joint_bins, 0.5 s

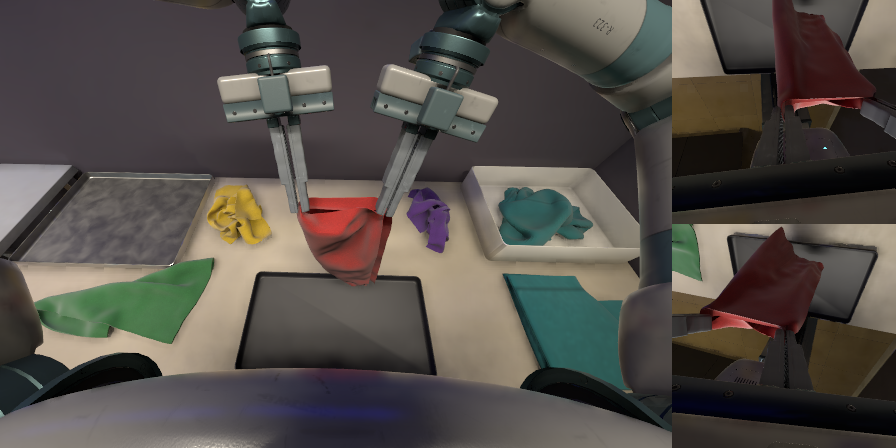R joints 93 33 -67 125 -53 91 -78, 355 -66 398, -37 24 -90, -10 -97 -22, 2. L joints 119 30 -102 118 145 -79 87, 355 64 401, -51 -12 -85, 16 -99 5, 5. Torso joints 765. Base. Camera 128 2 679, 56 2 -83, 3 -100 0

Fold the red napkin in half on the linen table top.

131 134 129 137 121 119 129 0 129 113 117 112 146 112 143 6 128 128 128 128
